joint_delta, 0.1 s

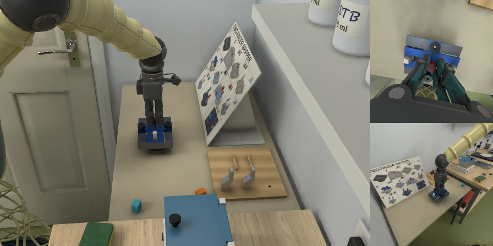R joints 136 15 41 109 -48 -53 70, 669 -4 50, -1 0 -100, -18 -98 0, 18. Torso joints 556. Camera 578 -1078 774, 14 81 -57, 98 -18 0

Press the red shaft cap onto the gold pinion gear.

R498498498500498504501482
